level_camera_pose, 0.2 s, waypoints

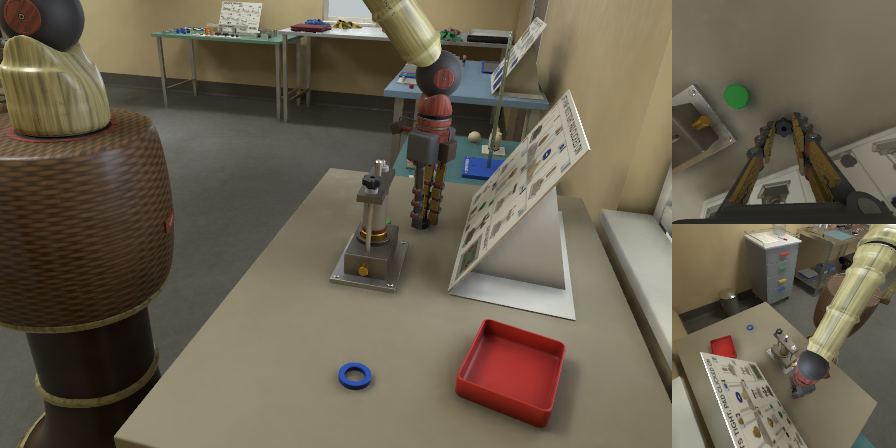R 188 435 924, 0 100 0, 67 0 75, 27. Base. Camera 1263, 1 44 90, 100 -3 0
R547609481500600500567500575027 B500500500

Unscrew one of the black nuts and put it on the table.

R547609481500600500567500575042
